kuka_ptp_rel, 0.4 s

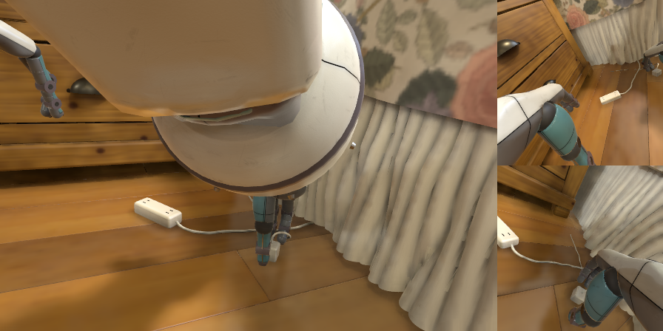R joints 52 11 -14 61 9 -31 7, 741 -223 35, -1 0 -100, 100 6 -1, 58, tips 21 18 154, 30 97 155, 6 95 155. L joints 33 28 -27 113 -4 -59 41, 578 166 238, 0 0 -100, -100 0 0, 119, tips 21 13 152, 30 -130 154, 6 -130 154. Torso joints 130. Camera 234 -351 362, 89 32 -33, 36 -93 8

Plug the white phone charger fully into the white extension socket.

R: PTP_REL {A1 0.10, A2 -0.60, A3 0.51, A4 -1.02, A5 -1.33, A6 0.80, A7 0.56}
R: GRIP(27.6)
R: SET_thumb({thumb_x 0.2, thumb_y 11.7, thumb_z 0.1})
R: SET_index({index_x 0.0, index_y -13.4, index_z 0.1})
R: SET_middle({middle_x 0.0, middle_y -13.9, middle_z 0.1})
